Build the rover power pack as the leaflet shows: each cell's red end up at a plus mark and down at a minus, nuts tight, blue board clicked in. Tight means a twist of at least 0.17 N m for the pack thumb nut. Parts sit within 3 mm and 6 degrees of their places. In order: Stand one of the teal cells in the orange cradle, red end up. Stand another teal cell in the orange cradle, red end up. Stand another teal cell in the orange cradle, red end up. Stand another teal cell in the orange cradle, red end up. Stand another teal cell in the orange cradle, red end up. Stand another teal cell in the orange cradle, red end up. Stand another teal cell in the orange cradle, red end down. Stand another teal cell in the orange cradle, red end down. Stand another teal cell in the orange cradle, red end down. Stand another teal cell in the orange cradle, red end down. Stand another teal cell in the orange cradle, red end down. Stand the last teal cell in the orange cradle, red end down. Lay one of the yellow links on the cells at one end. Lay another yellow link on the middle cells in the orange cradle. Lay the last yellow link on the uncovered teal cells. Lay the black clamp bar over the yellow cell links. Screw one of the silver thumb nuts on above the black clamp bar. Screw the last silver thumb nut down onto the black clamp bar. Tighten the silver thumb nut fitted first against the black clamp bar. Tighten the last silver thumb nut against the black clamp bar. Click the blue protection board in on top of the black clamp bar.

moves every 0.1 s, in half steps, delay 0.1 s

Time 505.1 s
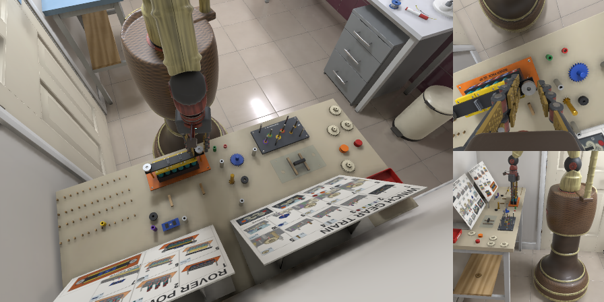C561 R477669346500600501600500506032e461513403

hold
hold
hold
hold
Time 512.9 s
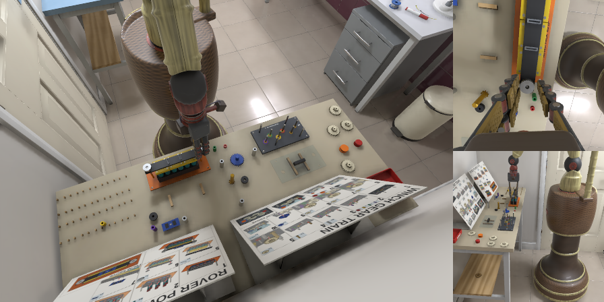C561 R477669346500600500440500580032e462513404

R498496502500386500500
R500498502500384500500
R500498500500384500500
R500498500500384500500
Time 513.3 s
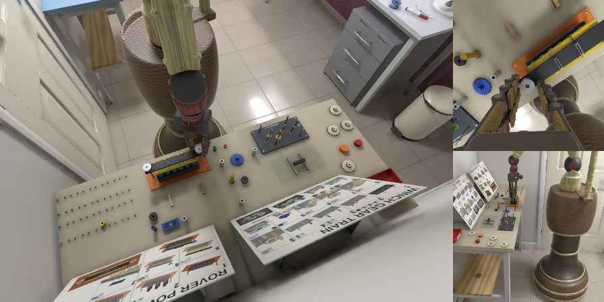C561 R477669347500600500400500510032e461513404

R498496502500384500500
R498496502500384500500
R500496502500384500500
R500498502500384500500
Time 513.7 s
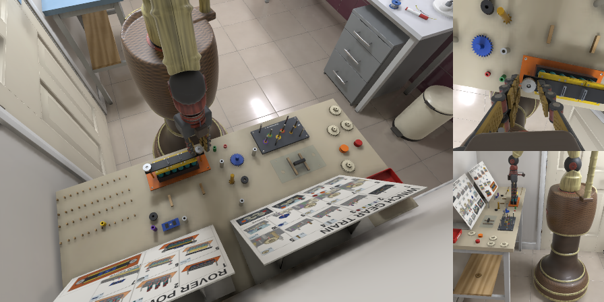C561 R477669346500600500433500425032e461513403

R500498502500384502500
R500498502500384500500
R500496502500384500500
R498496502500386500500
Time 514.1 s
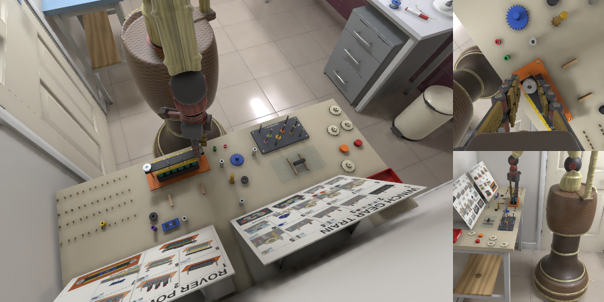C561 R478669346500600500511500401032e462513403

R500496502500384500500
R500498502500384500500
R500498502500384500500
R498498502500384500500
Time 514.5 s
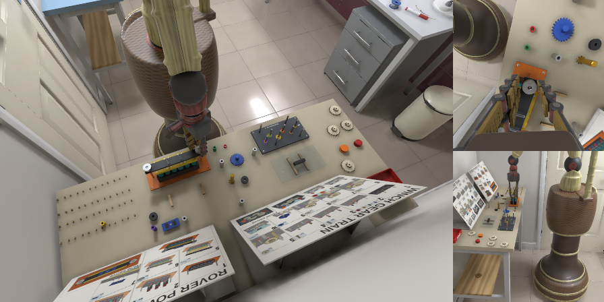C561 R477669346500600500574500433032e462513403

R500496502500388500500
R500496502500422500500
R500496502500466500500
hold
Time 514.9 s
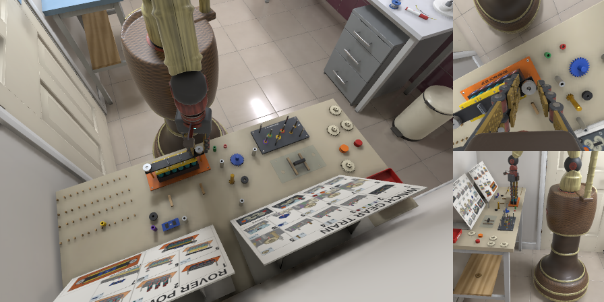C561 R477669346499600500600501500032e462513403

R498498502500500498468
hold
hold
R500496502
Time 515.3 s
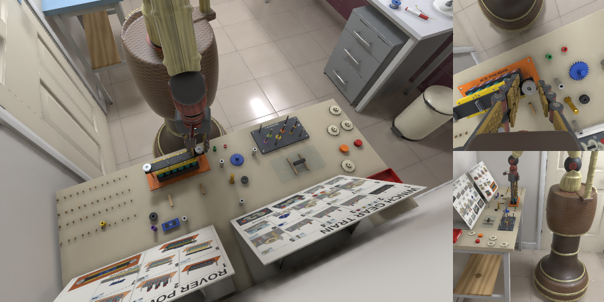C561 R477669346500600500600500504032e461513403

hold
hold
hold
hold
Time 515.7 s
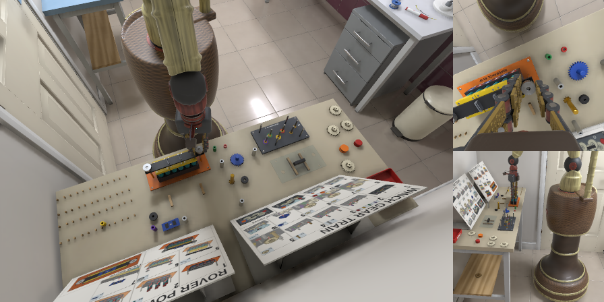C561 R478669346500600500600500504024e461513403

R498496502500502502500
R498496502500532502500
R498496502500572500500
R496496503500596500500
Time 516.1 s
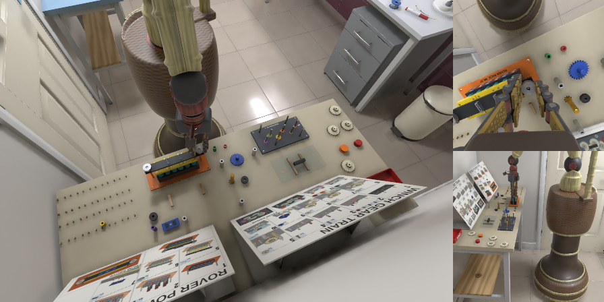C561 R478670346500600500600500496024e462513403

R497496506500602500500
R497496508500602500500
R497496506500602500500
R497496506500602500500
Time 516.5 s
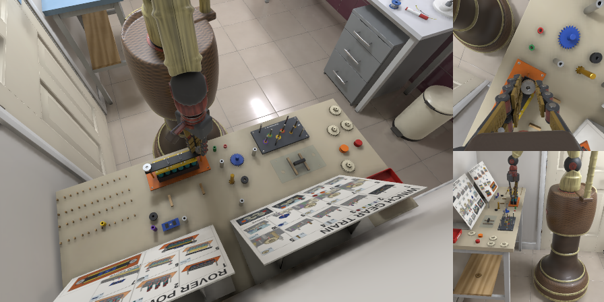C561 R478670346500600500575500434024e461513403

R497496506502602500500
R497496508502602500500
R497496508500602500500
R497496508500602500500
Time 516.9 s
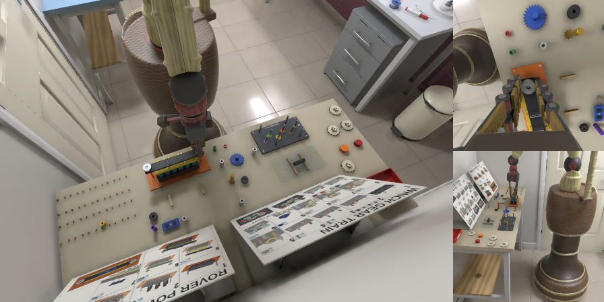C561 R477670346500600500504500400024e461513404

R497496506502600500500
R497496508502570500500
R499496508500532500500
hold
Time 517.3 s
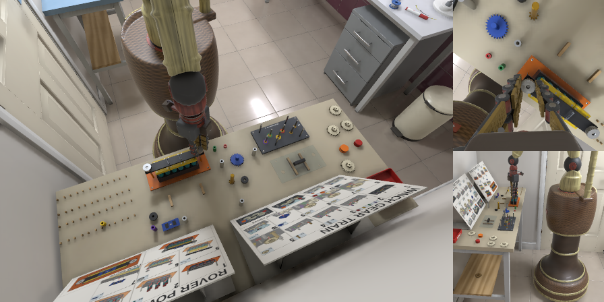C561 R477670346500600500452500412023e461513404

hold
R499496504502548500500
R499496504502594500500
R501496504500616500500
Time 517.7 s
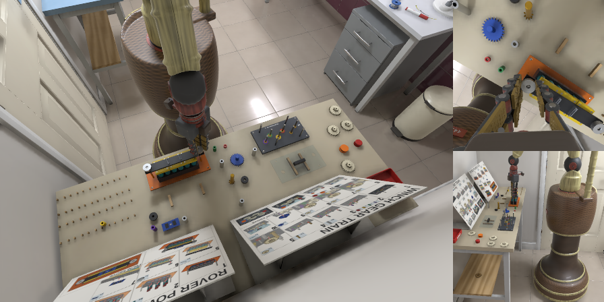C561 R477670346500600500432500427025e461513403

R501496504500614500500
R499496506500614500500
R500496502500608500500
R498496500500570500500
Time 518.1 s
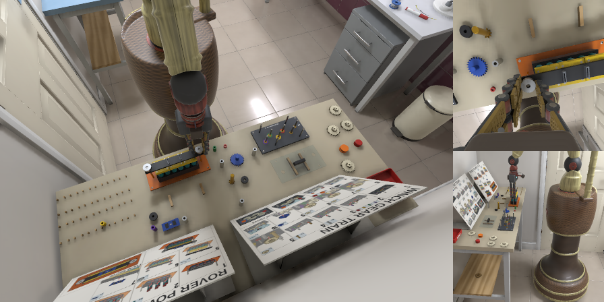C561 R478670347500600500400500499024e462513403

R498496502500528500500
hold
hold
R497496504500544500500
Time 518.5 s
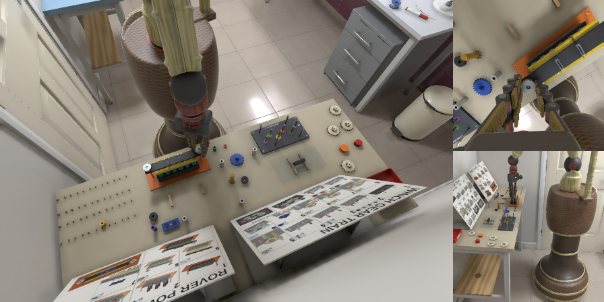C561 R478670346500600500402500520023e462513403

R497496504500590500500
R497496504500614500500
R497496506500614500500
R497496506500614500500
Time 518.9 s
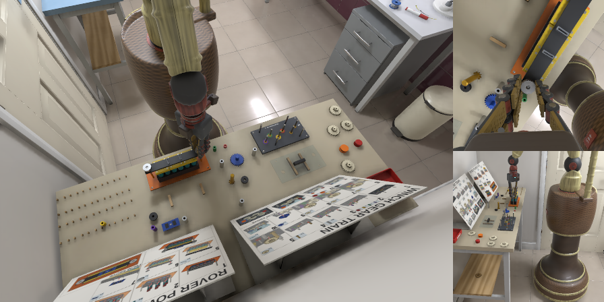C561 R478670346500600500431500573024e462513404

R497496506500608500500
R497496506500570500500
R497496506502528500500
hold
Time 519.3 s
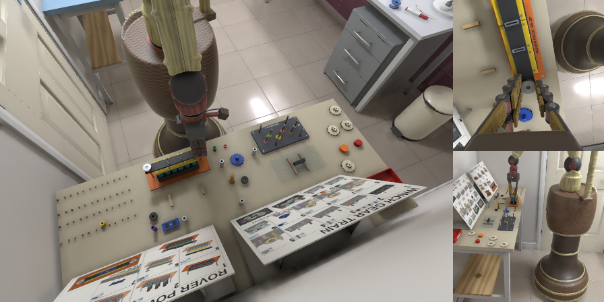C561 R478670346500600499483501599023e461513404

hold
R497496506502546500500
R497496506502592500500
R497496506500614500500
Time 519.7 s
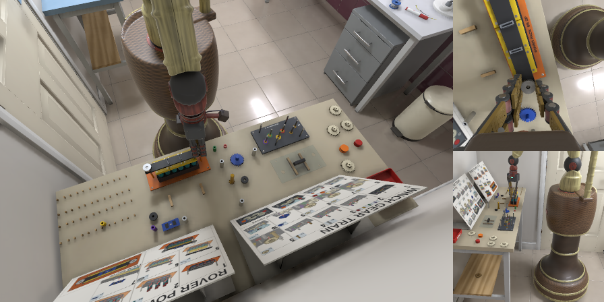C561 R478670346501600500496500600024e461513404

R497496506500616502500
R497496506502616500500
R497496506502608500500
R497496504500570500500
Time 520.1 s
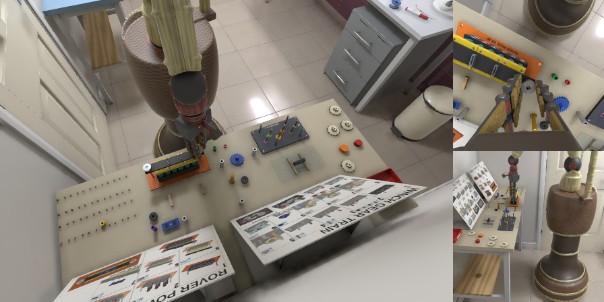C561 R478670346500600500577500564024e461513404

hold
R497496506502506500500
hold
hold
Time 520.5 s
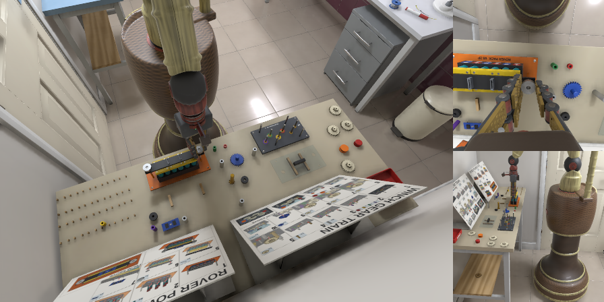C561 R478670346500600500589500546023e461513404

R500496502500500500500
hold
hold
hold
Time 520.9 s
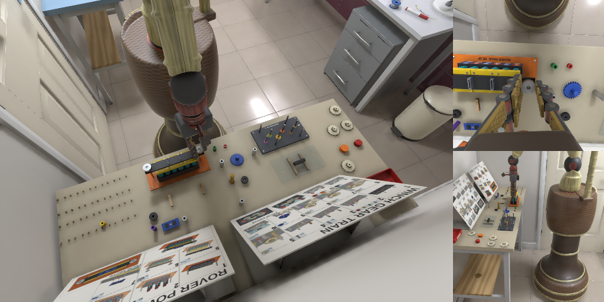C561 R478670346500600500589500546023e462513403

R500496502500500500512
hold
hold
hold
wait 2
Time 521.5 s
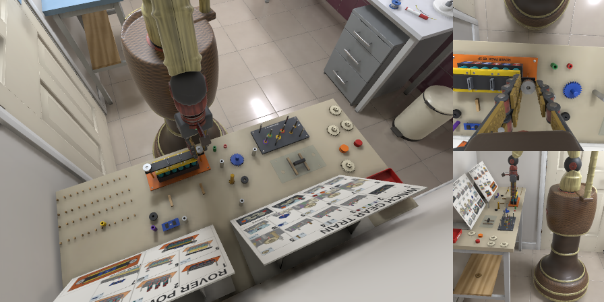C561 R478670346500600500589500546029e462513403

hold
R497482504500486500500
R495464505500470500500
R482460500500442500500
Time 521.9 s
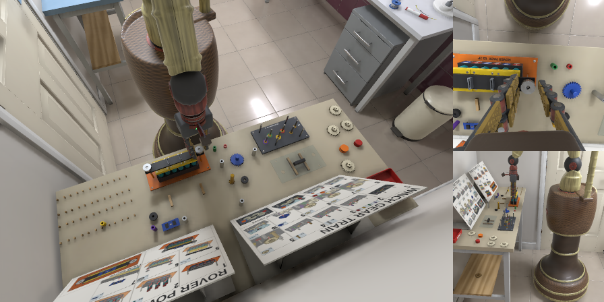C561 R478669346500600500587500549035e461513404

R469472492500418500500
R460484485500398500500
R458492482500390500500
R458496482500386502500
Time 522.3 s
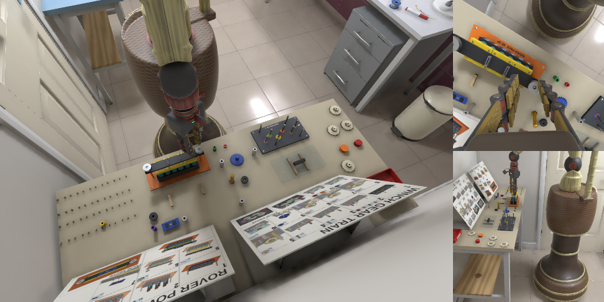C561 R472663345500600500549500587035e458510407

R459498487500384502500
R463498489500384502500
R463496489500384500500
R465496487500384500500
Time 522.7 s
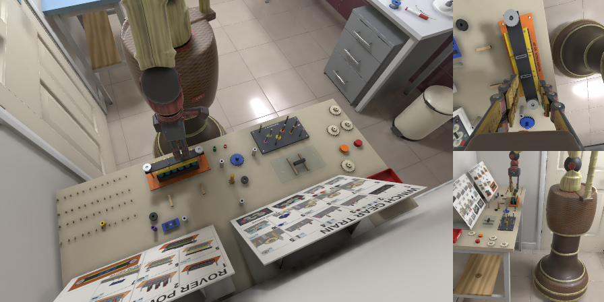C561 R464663341500600500469500595035e454510405

R465496487500384502500
R465496489500384502500
R467496490500384500500
R467496490500386500500
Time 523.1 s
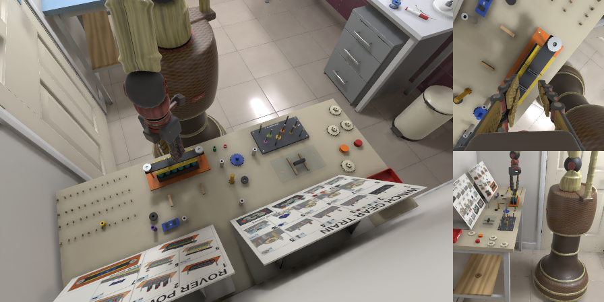C561 R457663338500600500409500541035e451511403

R465496487500386502500
R463496487500384502500
R463496487500384500500
R461496487498384500500
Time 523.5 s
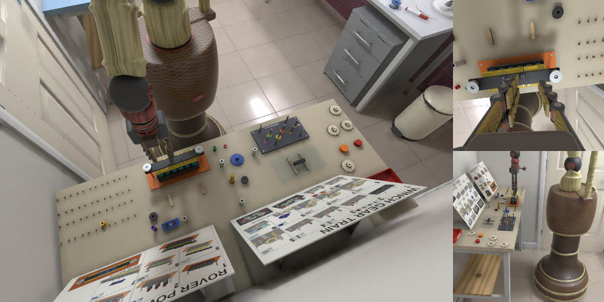C561 R448663335500600501413500451035e447512401

R459496487498386500500
R459502487500390502500
R462510485500398502500
R473524490500424502500
